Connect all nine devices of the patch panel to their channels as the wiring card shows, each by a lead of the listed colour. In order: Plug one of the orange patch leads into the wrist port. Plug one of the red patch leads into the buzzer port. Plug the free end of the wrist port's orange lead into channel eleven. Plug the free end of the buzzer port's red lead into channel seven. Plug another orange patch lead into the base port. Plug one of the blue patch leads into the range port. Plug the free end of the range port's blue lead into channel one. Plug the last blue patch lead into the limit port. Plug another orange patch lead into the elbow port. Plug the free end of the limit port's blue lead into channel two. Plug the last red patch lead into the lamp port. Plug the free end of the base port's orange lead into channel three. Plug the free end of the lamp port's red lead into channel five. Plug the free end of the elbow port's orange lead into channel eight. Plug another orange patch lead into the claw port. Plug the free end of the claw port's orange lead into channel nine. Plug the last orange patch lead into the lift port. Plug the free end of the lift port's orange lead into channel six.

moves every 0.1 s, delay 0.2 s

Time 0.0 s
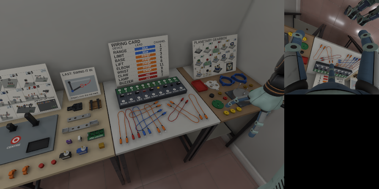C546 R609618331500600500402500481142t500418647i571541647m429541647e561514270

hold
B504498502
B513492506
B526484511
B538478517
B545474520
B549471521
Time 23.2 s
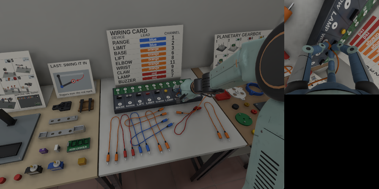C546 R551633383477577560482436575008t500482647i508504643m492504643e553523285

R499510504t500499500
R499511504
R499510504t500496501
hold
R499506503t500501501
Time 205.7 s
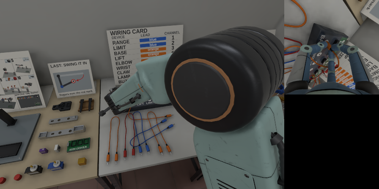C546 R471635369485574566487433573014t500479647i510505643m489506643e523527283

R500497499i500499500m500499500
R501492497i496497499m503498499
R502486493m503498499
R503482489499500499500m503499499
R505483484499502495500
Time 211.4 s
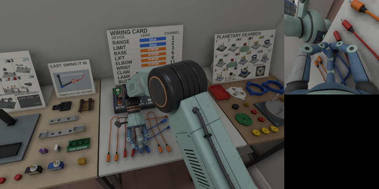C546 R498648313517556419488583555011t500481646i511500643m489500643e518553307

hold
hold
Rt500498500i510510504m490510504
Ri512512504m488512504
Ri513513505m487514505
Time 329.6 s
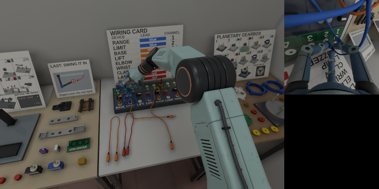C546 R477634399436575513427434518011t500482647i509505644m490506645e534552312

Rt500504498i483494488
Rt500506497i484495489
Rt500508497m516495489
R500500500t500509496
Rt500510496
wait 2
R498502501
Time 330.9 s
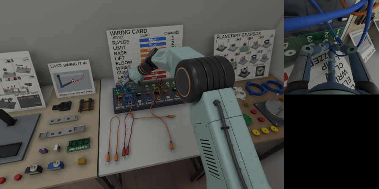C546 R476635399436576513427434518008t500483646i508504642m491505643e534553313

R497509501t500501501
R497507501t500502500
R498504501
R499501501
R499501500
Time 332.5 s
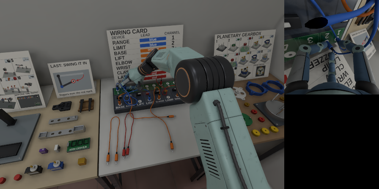C546 R477635399436576513427434518034t500478646i524515649m480512647e534553312

R512476489495503500500i497498499
R511477482490505499500i496497498
R509480474485508497500i496497499
R507484467480511496500i497498499
R504489463477513495500i498498499
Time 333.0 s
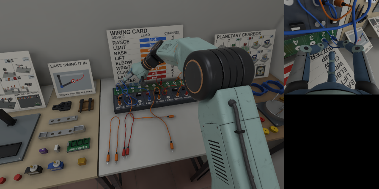C546 R482623393437577509428438530029t500479646i521513647m482511647e537545307

R503492461476514494500
R503495462477513493500i499499500
R504498463478513492500
R504500464478513490500
R503502463477513489500
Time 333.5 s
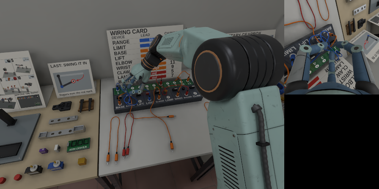C546 R484618372445583490436465568027t500479646i519511646m482511647e537535299

R502504464478513487500
R503507465479512486500
R503509465480512485500
R503510466480511484500
R502512467481511483500
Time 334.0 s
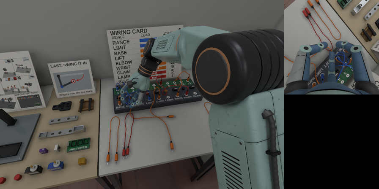C546 R486620351459586469453510588026t500479646i519510647m482511647e536531294

R502514468482510482500
R502516468482510481500
R502518469483509480500
R502519471485507480500
R502522472487506481500
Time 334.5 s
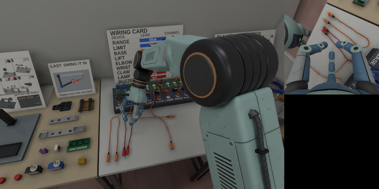C546 R488628332478581446483551584026t500479646i519510647m482511647e531533295

R501523477490505485500
R500521485494503491500
R500515492497501496500
R500507497
hold
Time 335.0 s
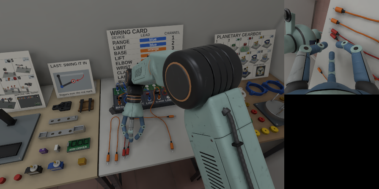C546 R489639319494573432506568573026t500479646i519510647m482511647e525540299

R500500500
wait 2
R498501492499499500500t500501500i497498499m502498499
R496502484497499500500t500506498i491495496m509494496
R495502480497499500500t500502499i496498498m503498498
R495502481497498500500t500507497i491495496m509495496
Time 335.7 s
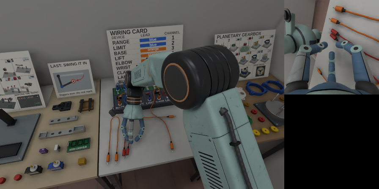C546 R489640318494573431506569572026t500479646i518510647m482511647e524540299

R497506487t500500501i500500501m499500501
R499510493t500504499i495498498m505497498
R500509497t500496502i506504503m494503503
R501506498
R502504499t500496502
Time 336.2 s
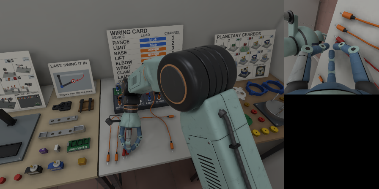C546 R487643310496570429505572570012t500484645i511506644m489506644e522540298

R503503500
R504504500
R505505500i503505502
R506505500i504507503
R506505499i505509504
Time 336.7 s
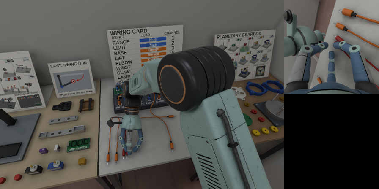C546 R488645309496570428504572570019t500481647i514505644m484509646e522540299

R506505498i505510505
R505504498i507511506
Ri507515506
Ri508514506
Ri508515505
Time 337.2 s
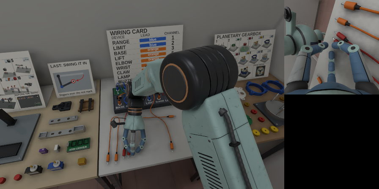C546 R491646309495570429504572570018t500481647i514502644m484509646e523540299

Ri509516505
Ri509517505
Ri510518505
Ri510519505
R500500500i510520505
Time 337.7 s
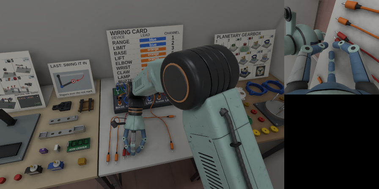C546 R491646309495570429504572570019t500481647i515503645m484509646e524540299

R500496500i511521505
R499493502i509521505
R499492505i508518503
R496494508502500499500i505512502
R493497509503500500500i497494499
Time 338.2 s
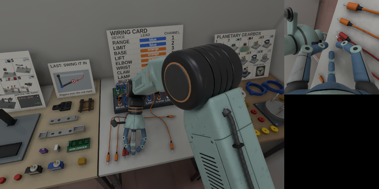C546 R491643309495570429504572570026t500481647i520515649m484509646e524539299

R492498510504500500500i493486497
R492499509504500500500i493485497
R495499505503500500500i495491497
hold
hold
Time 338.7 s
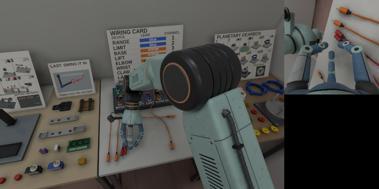C546 R488642314496574433504568574025t500481647i519514648m484509646e523539298

hold
R496504504500503500500
R492507506500505500500
R494509504499504500500
R497510501
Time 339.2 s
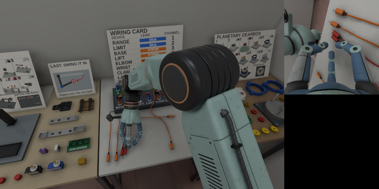C546 R486643316494575434507567574022t500481647i517510647m484509646e523539298

R499508500
R499506500
R501504499
R503502497
R505501495
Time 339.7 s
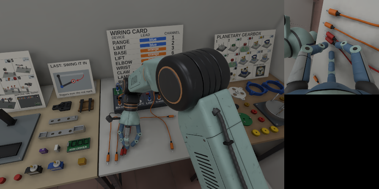C546 R485647316492574433508567573022t500481647i516509646m484509646e522542301

R506501494
R506500494m500501501
R506500495
R506501496i500502501
R506501497m499501501
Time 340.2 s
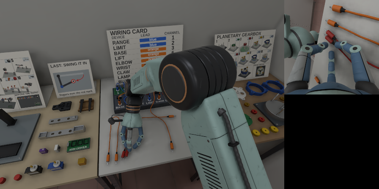C546 R488647314492574433508567574022t500481647i517509646m484509646e523541300

hold
Rm498502501
hold
Ri499503501
hold
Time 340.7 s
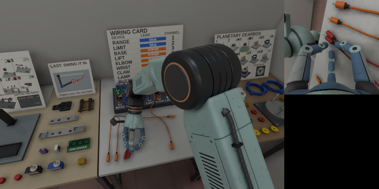C546 R490647313492574433508567574021t500481647i517508647m485509646e524539299

Rm497503501
hold
R501501500
R501501499502500499500i500504501
R500501498508500499500i500504500
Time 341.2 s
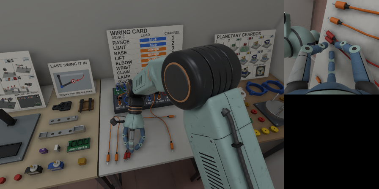C546 R490647313492574433508567574021t500481647i516508647m484509646e524539299

R500501497515500499500
R501501497518500498500m498504501
R502502498517500498500i501505501
R503502500511500498500
R505503503505500499500i502506502m497505502
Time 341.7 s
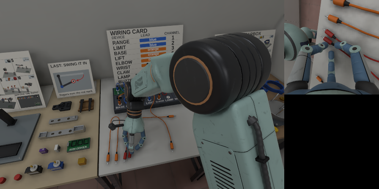C546 R490647312494587451510549586020t500481647i515508646m484508646e526532291

R506503506
R508503508m496505503
R509503509i502507502m495506503
R509503509
R508503509i502508503
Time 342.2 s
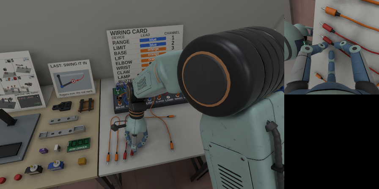C546 R493647315495590457510543590020t500481647i516508646m485508645e528529288

R508502508m494507503
R505499505i503508503
R502497502i502509502m494507503
R500498501
Ri502504501
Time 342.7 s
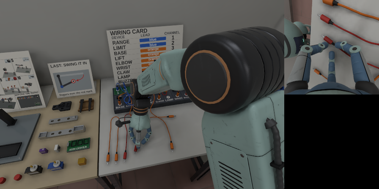C546 R497647318495590457510543590024t500481647i516511647m482511647e529529289

Rm499501501
Ri501501501
Ri501500500m500500501
Ri501499500m501499500
R500500500499500500500i501499500
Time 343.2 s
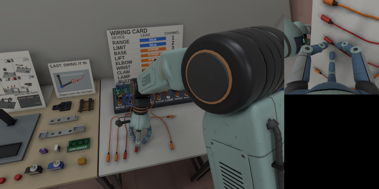C546 R497646318495590457510543590027t500481647i517514648m481513648e530529289

R498498498491501501500i500497499m501498499
R496497496481502502500i499496499m502498499
R495497496476502503500m502498499
R495497496477502503500
R497503495486502502500m501499499
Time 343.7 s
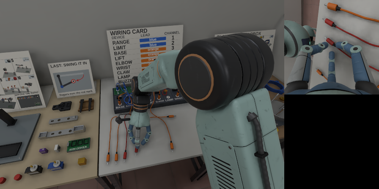C546 R496645317493581442511559580024t500481647i517511647m482511648e529533293

R499509494
R499509496
R499507498
R500505499
R500504499
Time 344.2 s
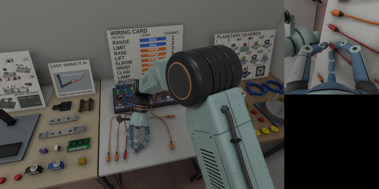C546 R494647314489570429511572569021t500481647i516508646m484509646e526541302

Ri501504501
Rm499504502
Ri501506502m499505502
Rm499506502
Ri490498500m510497500
Ri484494492m516493492
Ri485494492m515494492
Ri489498494m511498494
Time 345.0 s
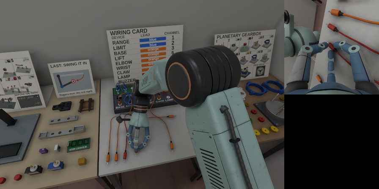C546 R494648314489570429511572569015t500481647i513505646m487505646e526542302

Ri490501496m511501495
hold
hold
hold
hold
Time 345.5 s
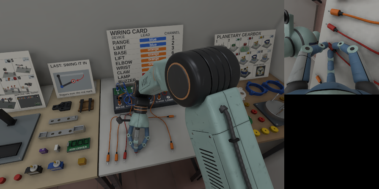C546 R494648314489570429511572569013t500481647i512503645m488503645e526542302

hold
R500499500i495500498m506500498
R500498500i500499500m500499500
R500498499t500499500i501501500m499501500
R500498499
R500498498
R500500497
R500503498
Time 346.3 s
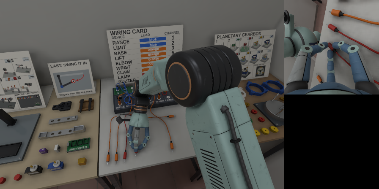C546 R494647313489570429511572569016t500480647i513504645m486504645e526541301

R500504499
R500503500
hold
hold
Ri487497497m513497497
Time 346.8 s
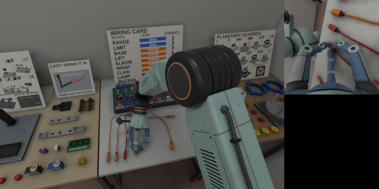C546 R494648313489570429511572569016t500480647i513503644m487503645e526541301

Ri482494489m518494489
Rm517495490
Ri484497490
Ri485500492m515499492
hold
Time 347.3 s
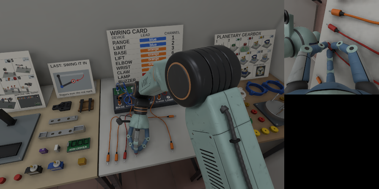C546 R494649312489570429511572569012t500480647i511499643m488500643e526541302

hold
hold
hold
R500494501500500501500
R502488502501501502500
R505485507504503506500
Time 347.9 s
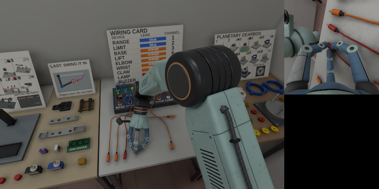C546 R494649312489570429511572569012t500480647i511500643m488500643e526541302

R509485512506504511500
R514488517509506516500
R517491522513508519500
R518492524517508519500
R519492525519507517500
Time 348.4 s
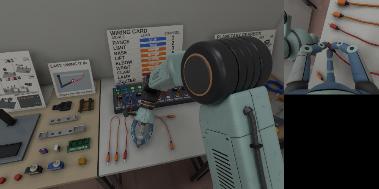C546 R498642318473573437504566575012t500480647i511500643m488500643e534535297

R519492525521506515500
R519492526523505513500
R519492527525504510500
R519492527526503507500
R518492527527503504500
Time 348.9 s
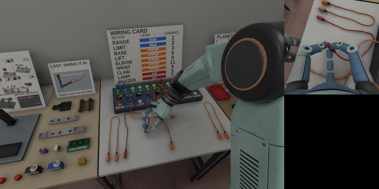C546 R507637333444577471498534594012t500480647i511500643m488500643e545526289

R518491528528502502500
R519491528527501499500
R519492529526500496500
R519491529526499492500
R519491530526499490500
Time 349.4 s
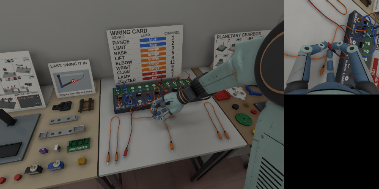C546 R518633349438578513501484599012t500480647i511500643m488500643e550520281

R519491530524499488500
R520491531523498486500
R519491532522497484500
R518492532519498483500
R515498526515499485500
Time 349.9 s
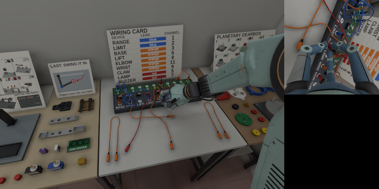C546 R530628367453574547489442581012t500480647i511500643m488500643e550518277

R511505520511499488500
R506510512506499492500
R502512505503500496500
R500509502
hold
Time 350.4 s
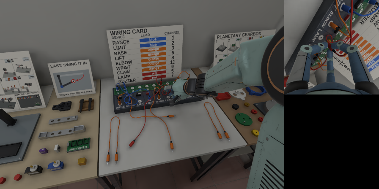C546 R538628380469571563470430565012t500480647i511500643m488500643e550520280

R500500500
hold
hold
hold
R501503500499500502500
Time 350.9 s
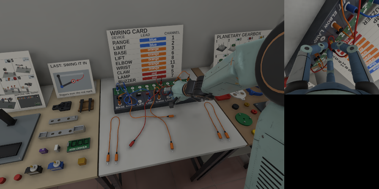C546 R538630380470571564470429564012t500480647i511500643m488500643e550521282

R501506501
R501505501499500501500
R500504501
R500503500
R500503500
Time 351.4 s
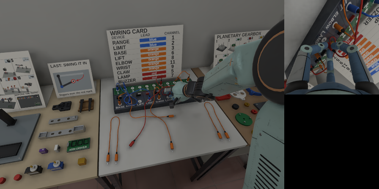C546 R538632380469571563471430565012t500480647i511500643m488500643e551522283

R500504500
R500504500
hold
R500501500
hold
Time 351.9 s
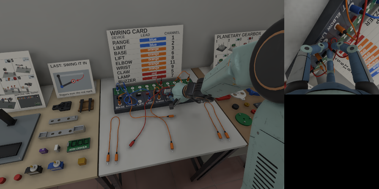C546 R538634380468571563471429565012t500480647i511501643m488501644e551523284

hold
R499502500497499499500
R499504500494500498500
R500505500495500498500
R501506500
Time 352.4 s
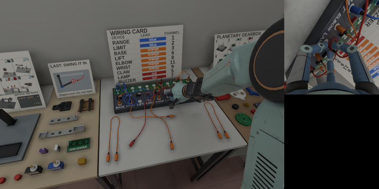C546 R538634380469573561470432567013t500480647i511501643m488501644e551523285

R501506500
R500504500
hold
hold
R500501500i489497494m512497494
